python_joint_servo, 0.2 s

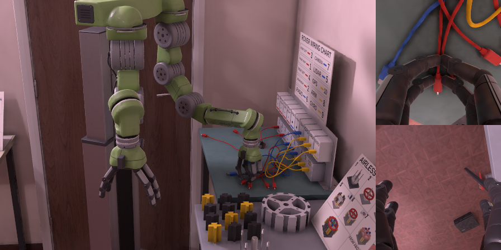R joints 63 4 83 29 110 160 43, 297 -618 265, 0 0 -100, 100 7 0, 126, tips 18 -74 147, 18 74 147, -18 74 147, -18 -74 147. L joints -19 -6 39 65 41 -121 -146, 472 62 15, 1 1 -100, 89 -45 0, 0, tips 18 7 145, 18 -3 143, -18 -12 146, -18 12 146. Torso joints 803. Base. Camera 847 -1629 918, -33 87 -37, 93 36 1
right.servo_j([1.097, 0.079, 1.454, 0.508, 1.912, 2.791, 0.744])
right.gripper.move(0.126)
right.move_thumb(0.018, -0.074, 0.147)
right.move_index(0.018, 0.074, 0.147)
right.move_middle(-0.018, 0.074, 0.147)
right.move_ring(-0.018, -0.074, 0.147)
left.servo_j([-0.339, -0.102, 0.674, 1.138, 0.707, -2.107, -2.553])
left.gripper.move(0.000)
left.move_thumb(0.018, 0.007, 0.145)
left.move_index(0.018, -0.003, 0.143)
left.move_middle(-0.018, -0.012, 0.146)
left.move_ring(-0.018, 0.012, 0.146)
torso.move(0.803)
base.move(0.000, 0.000, 0.000)

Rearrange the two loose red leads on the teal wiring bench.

left.servo_j([-0.339, -0.110, 0.689, 1.142, 0.718, -2.128, -2.541])
left.move_thumb(0.018, -0.011, 0.134)
left.move_index(0.018, 0.020, 0.129)
left.move_middle(-0.018, 0.021, 0.127)
left.move_ring(-0.018, -0.021, 0.128)
